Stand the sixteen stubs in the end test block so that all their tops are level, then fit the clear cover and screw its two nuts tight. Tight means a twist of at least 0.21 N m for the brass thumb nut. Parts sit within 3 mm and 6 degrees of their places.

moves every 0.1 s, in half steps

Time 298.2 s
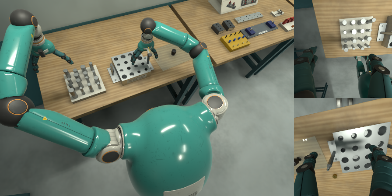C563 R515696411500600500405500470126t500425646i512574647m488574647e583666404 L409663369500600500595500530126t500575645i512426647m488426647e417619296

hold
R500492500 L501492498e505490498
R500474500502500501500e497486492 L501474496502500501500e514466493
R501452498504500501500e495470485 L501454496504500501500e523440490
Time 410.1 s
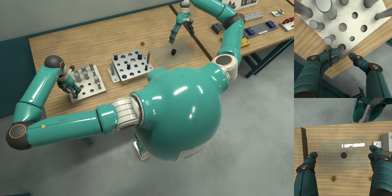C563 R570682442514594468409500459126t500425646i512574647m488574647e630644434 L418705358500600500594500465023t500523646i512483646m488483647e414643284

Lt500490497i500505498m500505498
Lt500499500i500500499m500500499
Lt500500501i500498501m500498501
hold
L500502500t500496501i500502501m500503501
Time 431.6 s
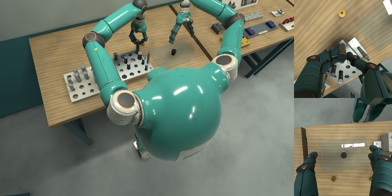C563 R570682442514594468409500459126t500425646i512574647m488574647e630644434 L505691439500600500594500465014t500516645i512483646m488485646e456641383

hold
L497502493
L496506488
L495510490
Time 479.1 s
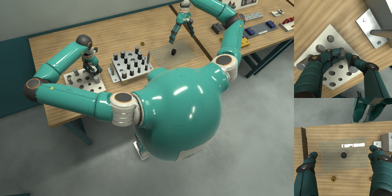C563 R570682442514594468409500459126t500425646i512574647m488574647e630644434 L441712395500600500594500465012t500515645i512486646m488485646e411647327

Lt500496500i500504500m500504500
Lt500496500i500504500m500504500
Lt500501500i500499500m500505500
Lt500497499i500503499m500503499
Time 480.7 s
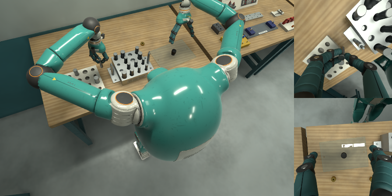C563 R570682442514594468409500459126t500425646i512574647m488574647e630644434 L455692403500600500594500465004t500511644i512489646m488489646e415640337

L589478547m500508497
L586494543
L580506539
L562516530e532504551
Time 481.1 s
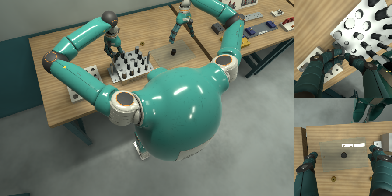C563 R570682442514594468409500459126t500425646i512574647m488574647e630644434 L473691412500600500594500465004t500511644i512489646m488489646e423641354

L539522520
L518524509
L506522502
L500512500
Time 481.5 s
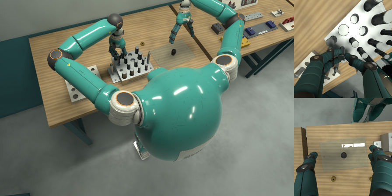C563 R570682442514594468409500459126t500425646i512574647m488574647e630644434 L477696413500600500594500465004t500511644i512489646m488489646e426642359

hold
hold
L497504493
L496508488
L496512491
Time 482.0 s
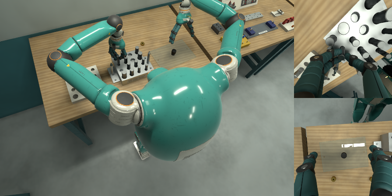C563 R570682442514594468409500459126t500425646i512574647m488574647e630644434 L476697412500600500594500465004t500511644i512489646m488489646e425643358

L499516494
L501522498
L502524501
L500520500
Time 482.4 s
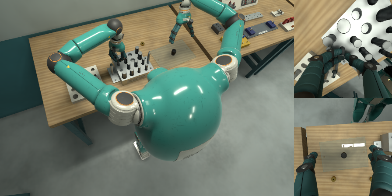C563 R570682442514594468409500459126t500425646i512574647m488574647e630644434 L476702412500600500594500465004t500511644i512489646m488489646e425645357

L500514500
L500508500
hold
hold
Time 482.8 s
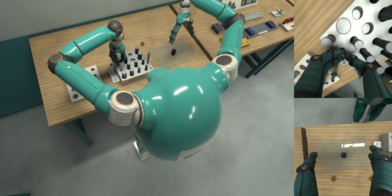C563 R570682442514594469409500459126t500425646i512574647m488574647e630644434 L476703412500600500594500465004t500511644i512489646m488489646e425646357

L500502500t500495498i500505498m500504498
L500500500t500499500i500500501m500500501
Lt500502500i500498500m500498500
L500494500t500503500i500497500m500497500
L500476500t500504500i500496500m500496500
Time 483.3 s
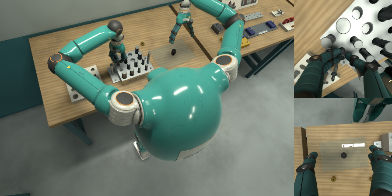C563 R570682442514594468409500459126t500425646i512574647m488574647e630644434 L476702412500600500594500465010t500514645i512487646m488487646e425646357

L498452499t500507500i500493500m500493500
L492432495
L481424488
L456432479
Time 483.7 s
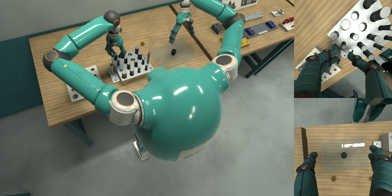C563 R570682442514594468409500459126t500425646i512574647m488574647e630644434 L474690410500600500594500465021t500520645i512481646m488481646e424639355

L431450470i500499500
L414470464
L410488459m500499500
L409500456t500501500
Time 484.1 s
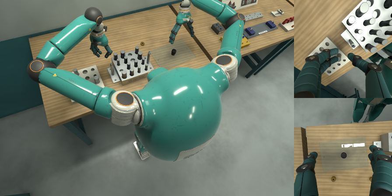C563 R570682442514594468409500459126t500425646i512574647m488574647e630644434 L454682402500600500594500465022t500520645i512480646m488480646e416635341

L409508456
L408514458
L409522456
L409528456e490492427
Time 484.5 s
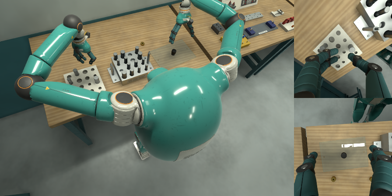C563 R570682442514594468409500459126t500425646i512574647m488574647e630644434 L434686393500600500594500465024t500521645i512480646m488480646e412635324

L409532456
L409534456
L414534460
L424534466
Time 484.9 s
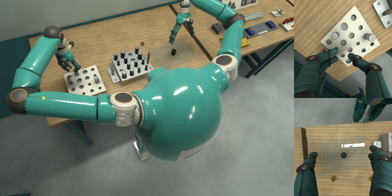C563 R570682442514594468409500459126t500425646i512574647m488574647e630644434 L415693384500600500594500465024t500521645i512480646m488480646e410634310

L442534472
L464536482
L482540491
L495552497
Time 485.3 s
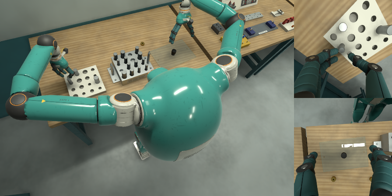C563 R570682442514594468409500459126t500425646i512574647m488574647e630644434 L408702380500600500594500465024t500521645i512480646m488480646e410636306

L501558498
L503546499
L503526499
L501512498
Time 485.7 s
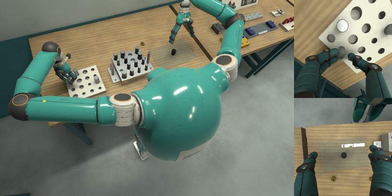C563 R570682442514594468409500459126t500425646i512574647m488574647e630644434 L408710380500600500594500465024t500521645i512480646m488480646e410639306

hold
hold
hold
L500506500t500496500i500505500m500504500
L499510502
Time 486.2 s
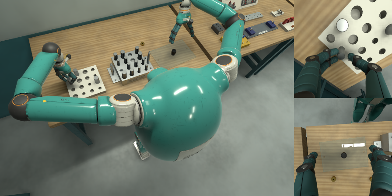C563 R570682442514594468409500459126t500425646i512574647m488574647e630644434 L408711380500600500594500465021t500520645i512482646m488481646e410639306

L499510502m500504500
Lt500496500i500505500m500504500
Li500505500m500504500
L502500501t500497500i500505500m500504500
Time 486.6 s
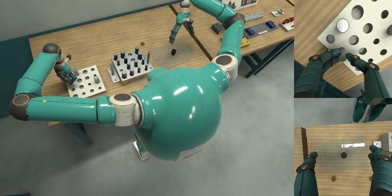C563 R570682442514594468409500459126t500425646i512574647m488574647e630644434 L408712380500600500594500465013t500516645i512486647m488485647e410640307

Lt500501500i500501500m500501500
Lt500495498i500504498m500503498
Lt500490496i500507497m500507497
Lt500486494i500510495m500509496
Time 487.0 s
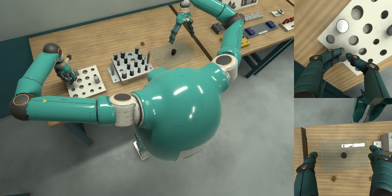C563 R570682442514594468409500459126t500425646i512574647m488574647e630644434 L408712380500600500594500465010t500515645i512488646m488486646e410640307

Li500509496m500509497
Lt500488495m500510496
L500494500
L500472500
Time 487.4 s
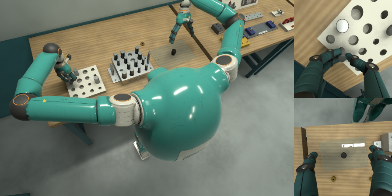C563 R570682442514594468409500459126t500425646i512574647m488574647e630644434 L408712380500600500594500465009t500514644i512489646m488486646e410640307

L500446500
L503426502
L514416504
L540418511
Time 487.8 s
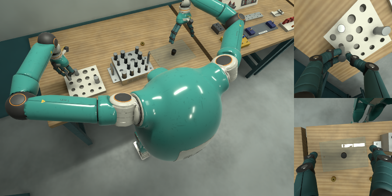C563 R570682442514594468409500459126t500425646i512574647m488574647e630644434 L411695381500600500594500465009t500514644i512489646m488486646e410635306

L565424520e502478523
L583438527e502482534
L592448530
L597460531
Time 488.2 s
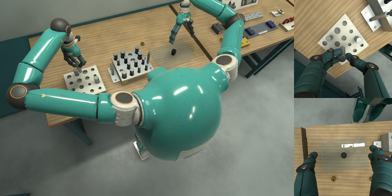C563 R570682442514594468409500459126t500425646i512574647m488574647e630644434 L427683386500600500594500465009t500514644i512490645m488486646e411632313

L596466532
L599474534
L603480535i500506498m500511496
L606488534
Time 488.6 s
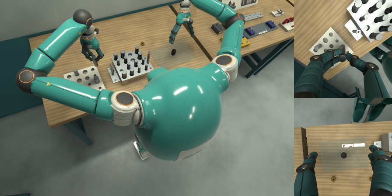C563 R570682442514594468409500459126t500425646i512574647m488574647e630644434 L451677394499600500594500465009t500514644i512490645m488486646e413632329

L606496532e526498583
L604506530e530498583
L604516530
L592538527
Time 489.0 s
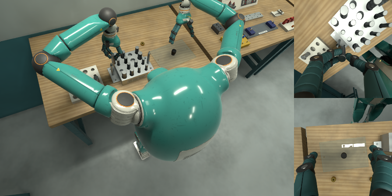C563 R570682442514594468409500459126t500425646i512574647m488574647e630644435 L474680400500600500594500465009t500514644i512490645m488486646e420633347

L571554522
L545566512
L517564504
L503548499
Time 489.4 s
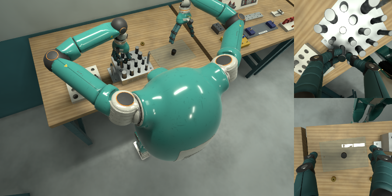C563 R570682442514594468409500459126t500425646i512574647m488574647e630644434 L482693402500600499594500465009t500514644i512490645m488486646e424640356

L498530499
L500514500
L500504500500502500500
hold
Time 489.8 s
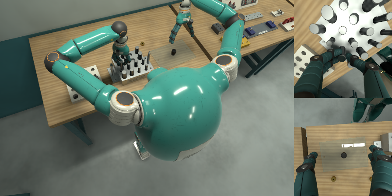C563 R570682442514594468409500459126t500425646i512574647m488574647e630644434 L482696403500600500593500464009t500514644i512490645m488486646e424642356

hold
hold
L498502496
L495504492i500505498m500512495
L494506491
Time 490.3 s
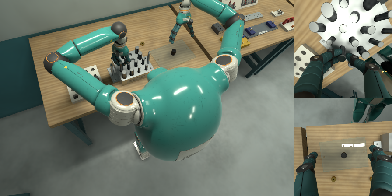C563 R570682442514594468409500459126t500425646i512574647m488574647e630644434 L481697401500600500593500464009t500514644i512490645m488486646e423643355

L494508494
L497510498
L500510500
L500510500
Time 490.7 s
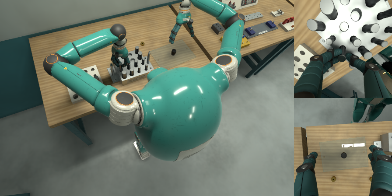C563 R570682442514594468409500459126t500425646i512574647m488574647e630644434 L481699401500600500593500464009t500514644i512490645m488486646e423644354

L500510500
L501512498
L501512498
L500510500
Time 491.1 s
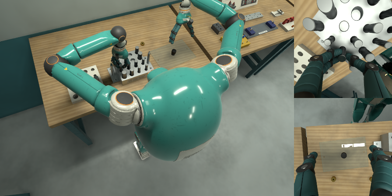C563 R570682442514594468409500459126t500425646i512574647m488574647e630644434 L481702401500600500593500464009t500514644i512490645m488486646e423645354

L500510500
L500510500
L500510500
L498508499
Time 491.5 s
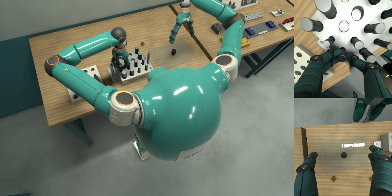C563 R570682442514594468409500459126t500425646i512574647m488574647e630644434 L481703401500600500593500464008t500514644i512490645m488486646e423646354

hold
L500500500
hold
hold
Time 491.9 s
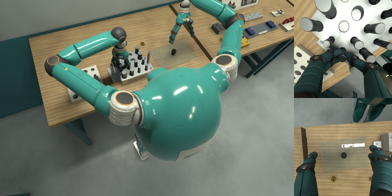C563 R570682442514594468409500459126t500425646i512574647m488574647e630644435 L481703401500600500593500464008t500514644i512490645m488486646e423646354

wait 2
Li500504499m500512495
Lm500512496
L498500499t500495498i500502500m500506498
Lt500501500i500500499m500500501
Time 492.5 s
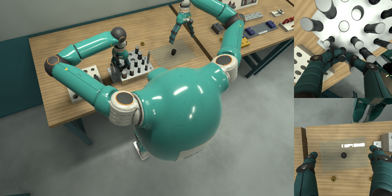C563 R570682442514594468409500459126t500425646i512574647m488574647e630644434 L481703401500600500593500464009t500514644i512490646m488485646e423646354

L498500499t500502500i500499500m500499500
L498498499t500503500i500497500m500497500
L498482499t500503500i500496500m500496499
L502458501t500506500i500490500m500494499
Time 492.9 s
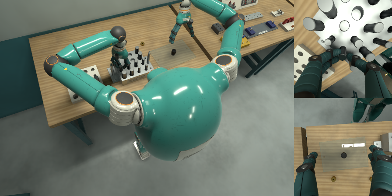C563 R570682442514594468409500459126t500425646i512574647m488574647e630644435 L481700401500600500593500464016t500518645i512487645m488482646e423645354

L494434501i500491501m500496500
L483420501t500504501m500497501
L459428498
L429446495
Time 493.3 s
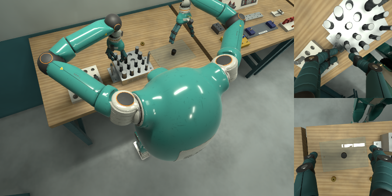C563 R570682442514594468409500459126t500425646i512574647m488574647e630644434 L474685401500600500593500464027t500523645i512479646m488478647e421637351

L407468493
L397488491i500499500
L395504490
L395512490
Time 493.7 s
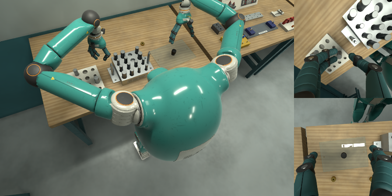C563 R570682442514594468409500459126t500425646i512574647m488574647e630644434 L455683399500600500593500464027t500523646i512478646m488478647e415636337

L396520488
L398528489
L399534491e490502456
L401538492
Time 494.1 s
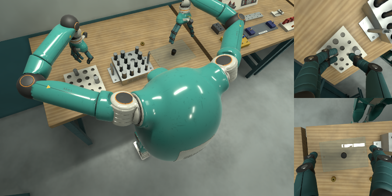C563 R570682442514594468409500459126t500425646i512574647m488574647e630644434 L429689397500600500593500464027t500523646i512478646m488478647e412637326

L412538494
L425540495
L447540497
L471540498
